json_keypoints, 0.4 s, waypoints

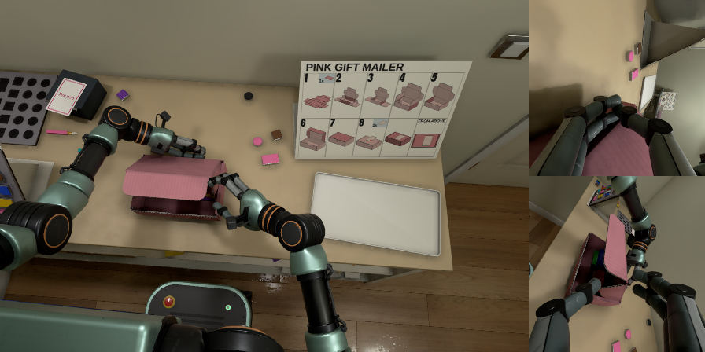R 388 -134 209, 39 79 -47, 72 6 69, 43, tips 0 -31 146, 12 30 146, -12 29 147. L 549 -46 67, -1 -84 -55, -1 -55 84, 0, tips 0 2 143, 12 -3 145, -12 -3 145. Base. Camera 152 -262 1004, 34 3 -94, 9 -100 0
{"right": {"points": [340.7, -229.1, 264.9, 364.9, -136.1, 186.5, 410.2, -132.3, 230.5], "thumb": [0.0, -30.8, 145.6], "index": [11.5, 29.6, 146.5], "middle": [-11.5, 29.5, 146.8]}, "left": {"points": [550.9, 55.1, 132.7, 549.2, -51.0, 75.6, 549.3, -40.1, 58.8], "thumb": [0.0, 1.9, 143.2], "index": [11.5, -2.6, 145.0], "middle": [-11.5, -2.7, 145.1]}, "base": [0.0, 0.0, 0.000]}

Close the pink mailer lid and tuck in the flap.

{"right": {"points": [396.2, -224.6, 281.8, 383.0, -127.9, 205.2, 443.8, -126.7, 222.3], "thumb": [0.0, -30.2, 145.5], "index": [11.5, 29.8, 146.4], "middle": [-11.5, 29.0, 146.7]}, "left": {"points": [550.8, 55.1, 132.5, 549.1, -51.0, 75.5, 549.2, -40.1, 58.8], "thumb": [0.0, -11.4, 135.3], "index": [11.5, 8.4, 139.7], "middle": [-11.5, 8.8, 139.8]}, "base": [0.1, 0.1, 0.000]}
